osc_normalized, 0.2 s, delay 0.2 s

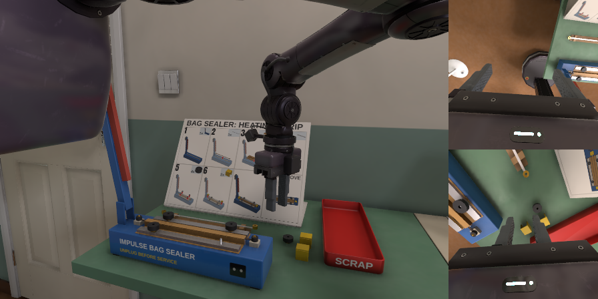R 477 -255 106, 0 0 -100, 89 -45 0, 33. L 494 288 347, 0 0 -100, 0 -100 0, 110. Base. Camera -130 -349 341, 92 33 -18, 34 -94 0

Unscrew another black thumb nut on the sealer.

[-0.071, 0.067, 0.031, -0.003, 0.000, -0.217, 0.40, 0.000, 0.000, 0.000, 0.000, 0.000, 0.000, -1.00, 0.000, 0.000, 0.000]
